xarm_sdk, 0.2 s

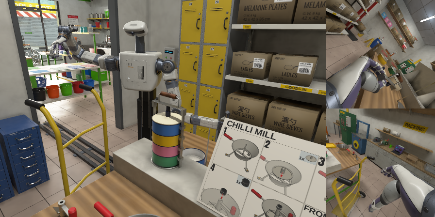R 385 -384 482, 20 36 -91, 98 -4 20, 96, tips 15 -12 123, 21 106 124, 4 106 125, -13 107 122, -28 104 102. L 372 748 82, 100 5 3, 5 -100 0, 16, tips 16 -32 124, 21 -62 126, 4 -63 125, -12 -56 122, -27 -57 109. Base. Camera 1512 574 638, -91 -24 -34, -27 96 2
right.set_servo_cartesian([384.9, -383.8, 482.1, 167.8, -21.4, 92.0])
right.set_gripper_position(850)
right.move_thumb(15.0, -12.0, 123.1)
right.move_index(21.1, 105.6, 124.2)
right.move_middle(4.0, 106.2, 125.3)
right.move_ring(-12.5, 106.7, 121.6)
right.move_little(-28.1, 104.4, 102.2)
left.set_servo_cartesian([371.7, 748.4, 82.3, 1.1, -88.3, -178.2])
left.set_gripper_position(139)
left.move_thumb(15.5, -31.7, 124.1)
left.move_index(21.3, -62.1, 125.9)
left.move_middle(4.2, -62.6, 125.3)
left.move_ring(-12.1, -56.0, 121.5)
left.move_little(-27.3, -57.4, 109.3)
base.move(0.0, 0.0, 0.0)

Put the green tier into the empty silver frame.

right.set_servo_cartesian([384.4, -384.4, 481.8, 167.8, -21.4, 92.0])
left.set_servo_cartesian([371.2, 758.4, 108.0, 70.6, -87.8, -247.8])
left.set_gripper_position(8)
left.move_thumb(20.0, -63.7, 110.1)
left.move_index(20.3, -40.9, 117.2)
left.move_middle(4.6, -51.1, 120.8)
left.move_ring(-12.1, -56.6, 121.5)
left.move_little(-27.3, -58.2, 109.4)
base.move(0.0, -0.1, 0.0)
